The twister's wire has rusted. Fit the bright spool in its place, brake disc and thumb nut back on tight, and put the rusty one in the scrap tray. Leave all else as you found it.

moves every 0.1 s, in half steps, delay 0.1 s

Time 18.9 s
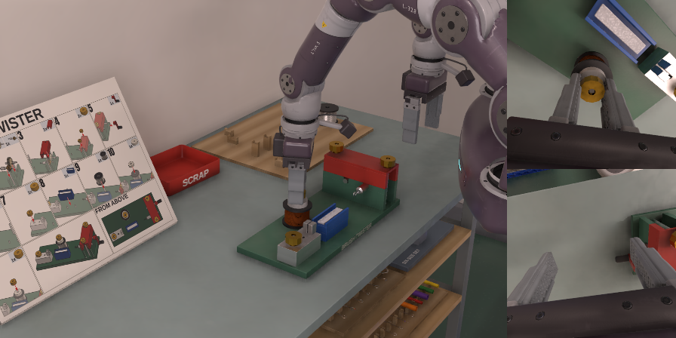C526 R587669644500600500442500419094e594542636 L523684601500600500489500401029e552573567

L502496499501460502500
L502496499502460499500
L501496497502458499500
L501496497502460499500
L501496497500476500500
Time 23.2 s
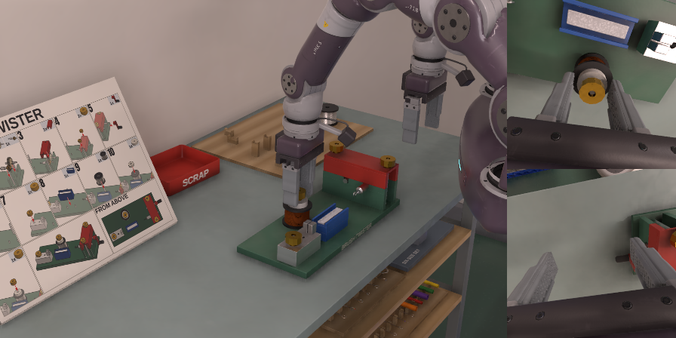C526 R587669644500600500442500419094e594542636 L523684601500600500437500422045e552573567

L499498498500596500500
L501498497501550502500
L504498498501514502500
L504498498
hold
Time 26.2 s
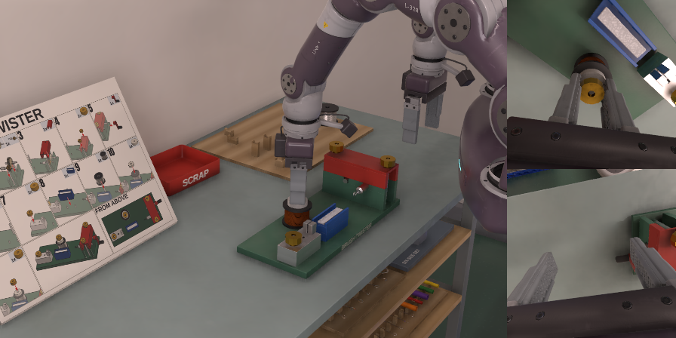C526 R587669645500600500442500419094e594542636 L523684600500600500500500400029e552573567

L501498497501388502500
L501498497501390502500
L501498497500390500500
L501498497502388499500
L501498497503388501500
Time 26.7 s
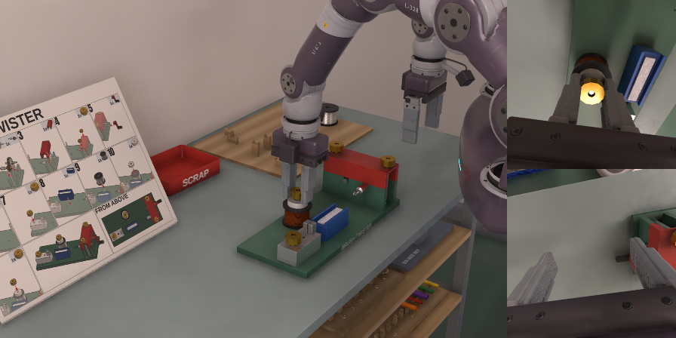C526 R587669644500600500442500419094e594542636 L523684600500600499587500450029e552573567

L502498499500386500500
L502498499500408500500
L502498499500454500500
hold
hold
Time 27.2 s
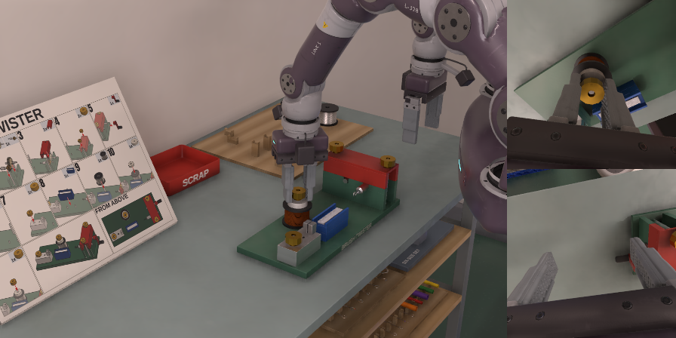C526 R587669644500600500442500418094e594542636 L523684601500600500598500521029e552573566

L501496497500500500500
L501494497
hold
hold
L501498497500500500516
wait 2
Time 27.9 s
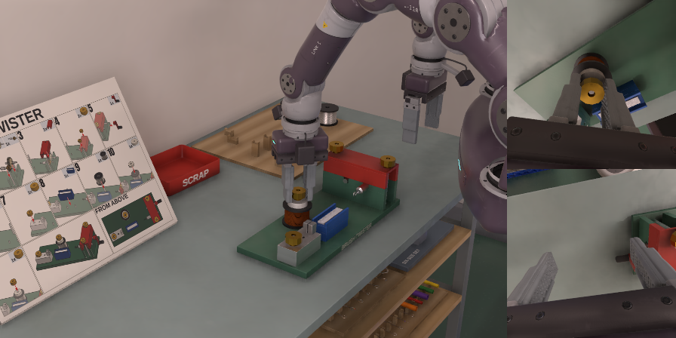C526 R587669644500600500442500419094e594542636 L523684601500600500598500521034e552573566

hold
hold
L504498498500518500500
L503498496500564500500
L501498497500604500500
L501498497500618500500
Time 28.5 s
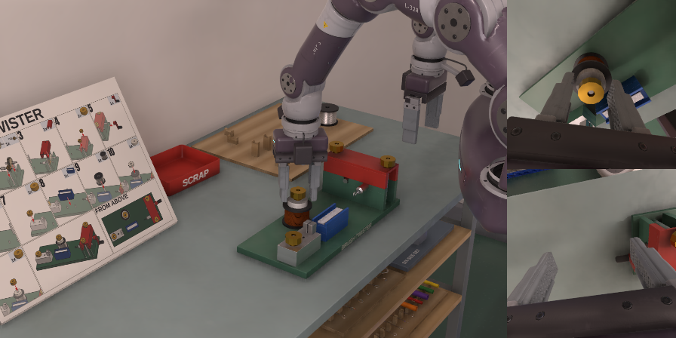C526 R587669644500600500442500419094e594542636 L523684600500600499600500501045e552573566

L501498497500618500500
L501498497500620500500
L502498499500620500500
L502498499500620500500
L499498498500620500500
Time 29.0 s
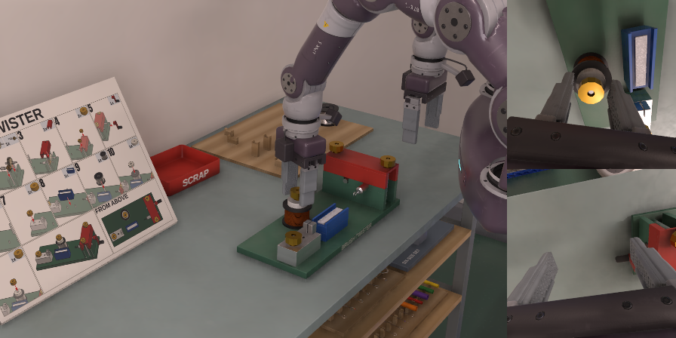C526 R587669644500600500442500419094e594542636 L523684600499600499544500410045e553573566

L499500498500622500500
L501500497500618500500
L501498497500618500500
L502498499500620500500
L502498499498622501500
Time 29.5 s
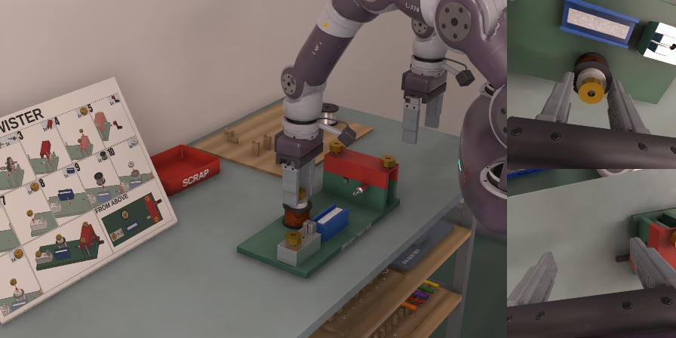C526 R587669644500600500442500419094e594542636 L523684601499600500439500421045e553573566

L503498496498602501500
L503498496500554500500
hold
hold
L501498497
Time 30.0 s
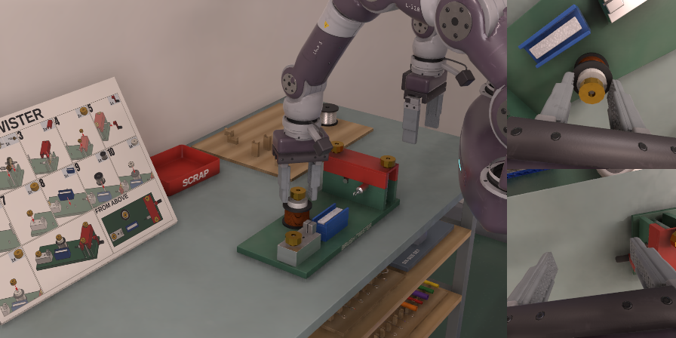C526 R587669644500600500442500419094e594542636 L523684601499600500402499479045e553573566

hold
hold
L501498497501500502496
hold
L501498497500500500496
L501498497500500500496
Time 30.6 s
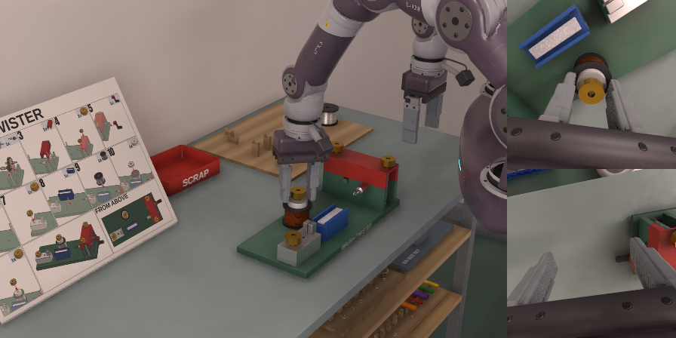C526 R587669644500600500442500419094e594542636 L523684600499600500402499479039e553573566

L502498499500500500496
L502498499500500500496
L501498497500500500496
L501500497500500500496
L501500497500500500496
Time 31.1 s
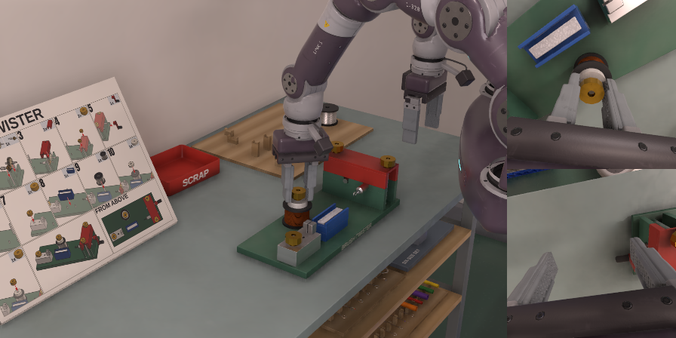C526 R587669644500600500442500419094e594542636 L523684600499600500402499479029e553573566

L501498497500500500496
hold
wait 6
L501498497500484500500
L501498497502440499500
L501498497502404499500
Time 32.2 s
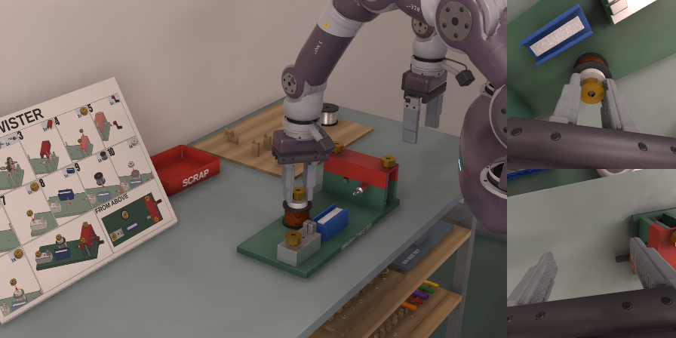C526 R587669644500600500442500419094e594542636 L523684600499600500405499469029e553573566

L502498499500390500500
L502498499500388500500
L502498499500388500500
L501498497501388502500
L501498497503388501506
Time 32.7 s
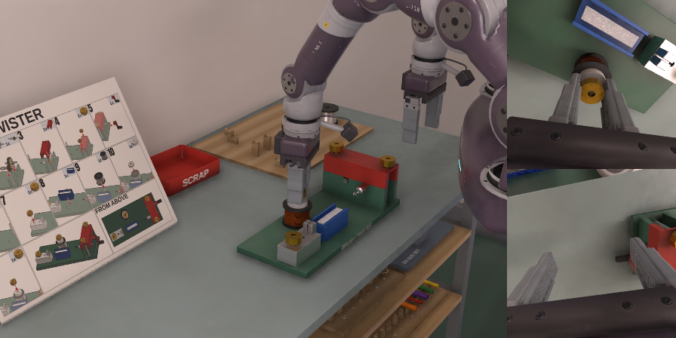C526 R587669644500600500442500418094e594542636 L523684600499600499478499403029e553573566

L501498497502388499500
L501498497502386499500
L501498497500388500500
L501498497500390500500
L501498497500388500500
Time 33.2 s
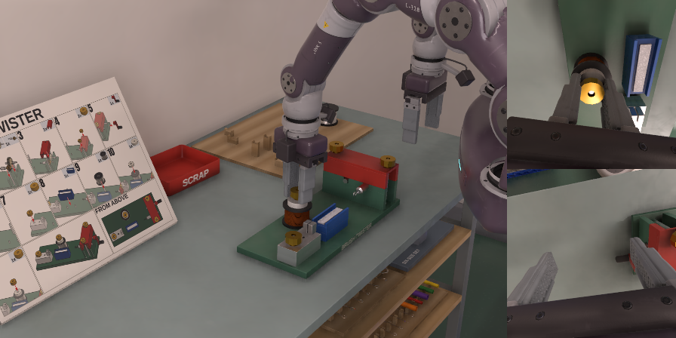C526 R587669644500600500442500419094e594542636 L523684601500600499573500432029e553573566

L501498497500388500500
L501498497500388500500
L501498497500406500500
L501498497501448502500
hold
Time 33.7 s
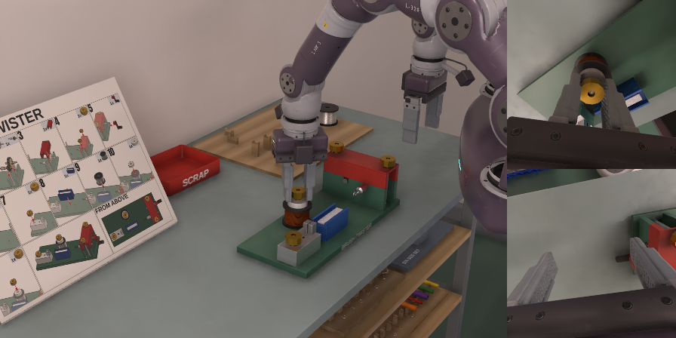C526 R587669645500600500442500419094e594542636 L523684601500600499598500519029e552573566

hold
L501496497500500500500
L501494497
hold
hold
L501498497500500500516
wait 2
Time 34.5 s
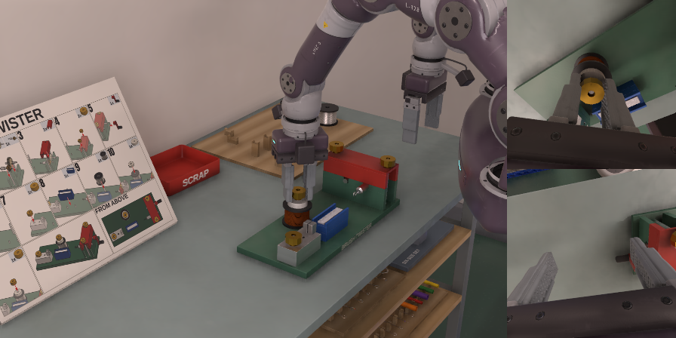C526 R587669645500600500442500419094e594542636 L523684601500600500598500521034e553573566

hold
hold
L502498499500514500500
L504498498500560500500
L503498496500600500500
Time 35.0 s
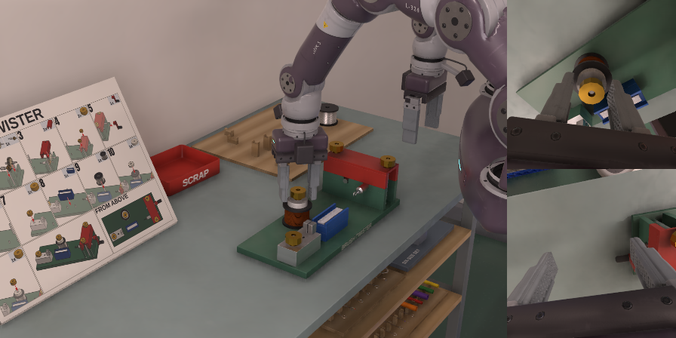C526 R587669644500600500442500419094e594542636 L523683601500600500599500511045e552573566

L501498497500616500500
L501498497500620500500
L501500497500622500500
L499498498500620500500
L499498498500620500500
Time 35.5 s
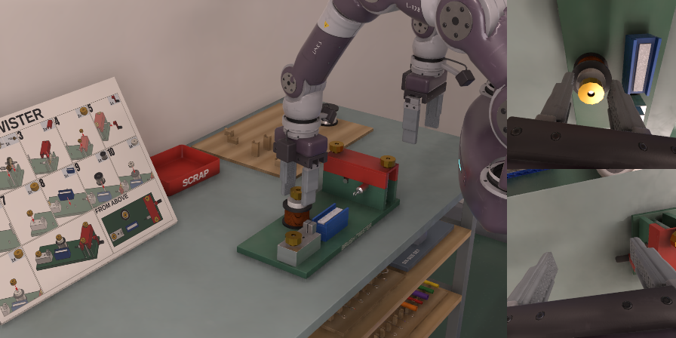C526 R587669644500600500442500419094e594542636 L523684600500600499556500417045e553573566

L501498497500618500500
L503498496500618500500
L502498499500620500500
L500498500500622500500
L501498497500620500500
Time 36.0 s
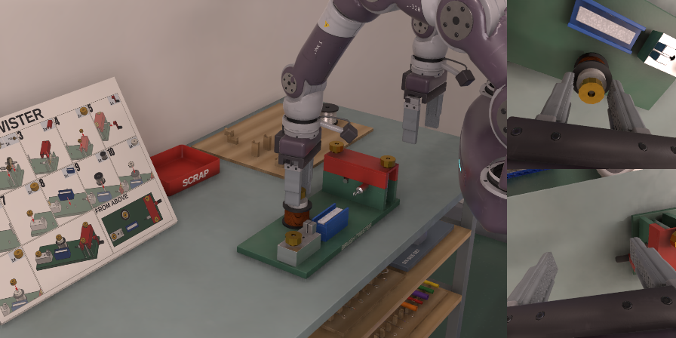C526 R587669644500600500442500419094e594542636 L523684601499600500450500413045e553573566

L501498497500620500500
L501500497501604502500
L502500499501560502500
hold
hold
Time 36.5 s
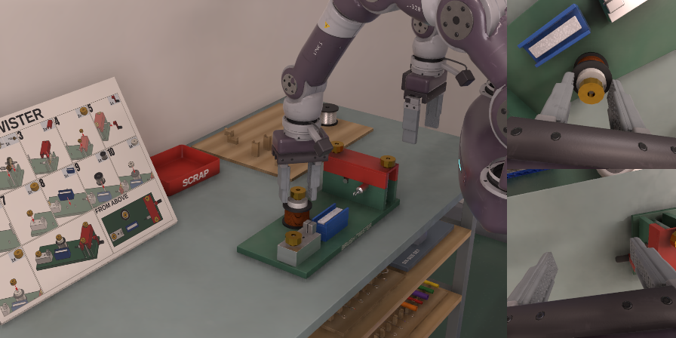C526 R587669644500600500442500419094e594542636 L523684601499600501402499479045e553573566

L501498497
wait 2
L501498497500500500496
hold
L501498497500500500496
hold
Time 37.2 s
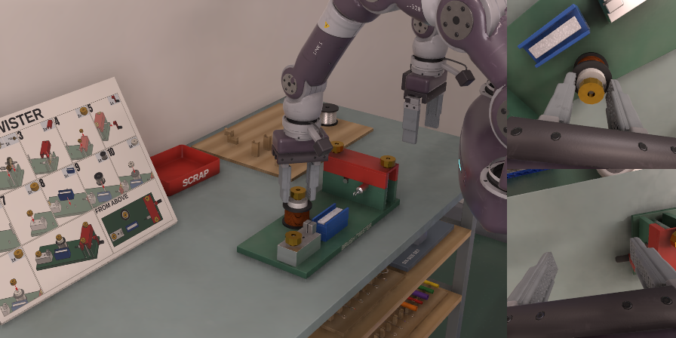C526 R587669644500600500442500419094e594542636 L523684601499600501402499479041e553573566

L502498499500500500496
hold
L501498497500500500496
L501498497
L501498497500500500496
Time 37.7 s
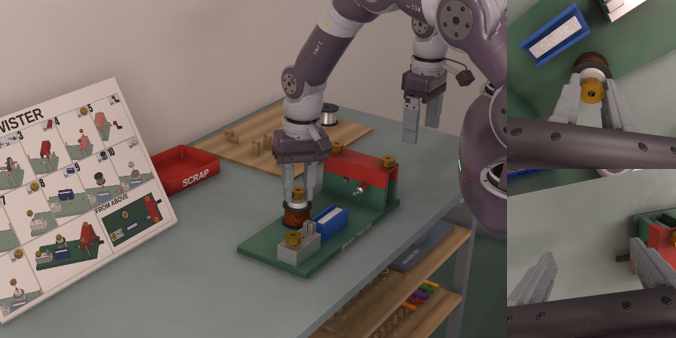C526 R587669645500600500442500419094e594542636 L523684601499600501402499479029e553573566

hold
L501498497500500500496
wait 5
L501498497500486500500
L501498497500444500500
L501498497500406500500
